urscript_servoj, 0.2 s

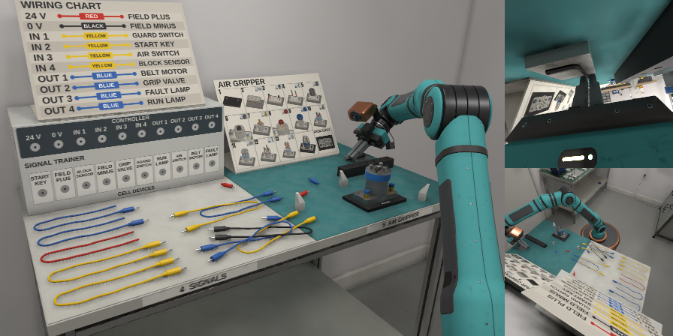R joints 15 35 72 41 106 -127, 884 -78 26, -28 74 -61, -93 -36 0, 4. Base. Camera -397 497 485, 92 -17 -35, -17 -98 2
servoj([0.2675, 0.6072, 1.2525, 0.7215, 1.8429, -2.2098])
rq_move(245)
set_base([0.000, 0.000, 0.0000])

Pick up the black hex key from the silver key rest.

servoj([0.2684, 0.6033, 1.2448, 0.7231, 1.8520, -2.2019])
rq_move(255)
set_base([0.000, 0.000, -0.0001])
